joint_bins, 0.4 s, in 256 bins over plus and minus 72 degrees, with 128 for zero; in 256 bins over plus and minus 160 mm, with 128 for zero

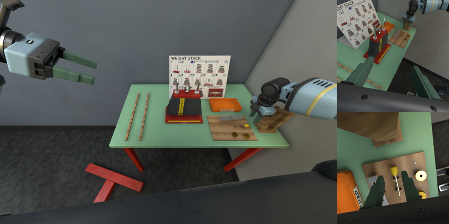R joints 104 67 -98 81 82 -77 -67, 501 -529 95, -1 -14 -99, -99 12 0, 33. L joints 83 42 -21 108 -76 88 -20, 482 167 432, 17 -83 -54, -98 -20 -1, 74. Torso joints 439. Base. Head -7 49. Camera 173 -9 588, 66 -8 -75, -12 -99 0

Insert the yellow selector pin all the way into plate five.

123 124 123 122 129 138 129 100 128 128 128 128 128 128 128 171 128 128 128 128 128 128
